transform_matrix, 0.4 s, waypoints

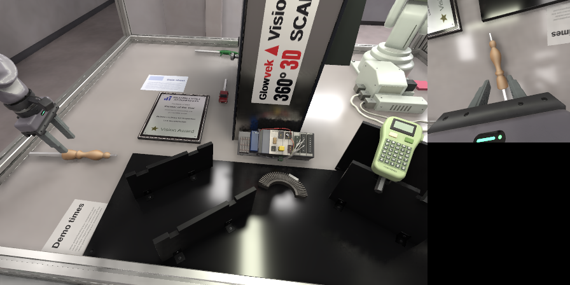R 696 26 81, 15 -13 -98, -99 -8 -13, 46. Camera 232 -495 593, 71 7 -70, 11 -99 1
matrix: 0.065 -0.987 0.145 0.696 -0.988 -0.085 -0.131 0.026 0.142 -0.135 -0.981 0.081; gripper: 0.046

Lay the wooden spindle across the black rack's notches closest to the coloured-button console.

matrix: 0.066 -0.987 0.147 0.701 -0.988 -0.086 -0.131 0.021 0.142 -0.137 -0.980 0.021
